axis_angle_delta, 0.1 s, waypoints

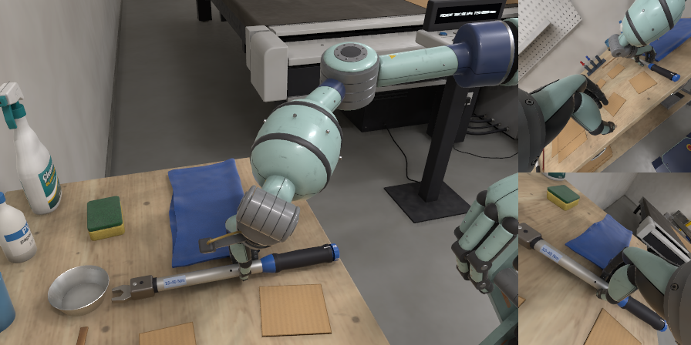R 620 -160 24, 0 0 -100, 2 -100 0, 17, tips 16 31 124, 21 63 125, 3 63 125, -12 62 122. L 399 103 236, -1 0 -100, -98 17 1, 38, tips 15 -20 124, 21 -73 125, 4 -74 125, -13 -74 122. Camera 714 343 555, -20 -81 -55, -97 25 -1

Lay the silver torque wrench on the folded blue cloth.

right position: 0.0 -0.2 2.6; rotation: -0.61 -0.56 -0.57 1.0; gripper: 0.2; thumb: 0.2 2.1 -0.8; index: -0.1 -1.3 -0.4; middle: 0.0 -0.7 -0.3; ring: 0.0 -0.3 -0.1
left position: -0.1 0.0 0.0; rotation: 0.10 -0.96 -0.27 0.3; gripper: 3.9; thumb: 0.0 0.0 0.0; middle: 0.0 0.1 0.0; ring: 0.0 0.0 0.0
